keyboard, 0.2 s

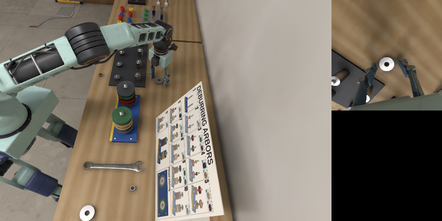R 28 738 692, 1 100 0, 81 -1 -58, 72. Base. Camera 758, 7 83 56, 100 -9 0

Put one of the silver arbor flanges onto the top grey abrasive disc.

> w1
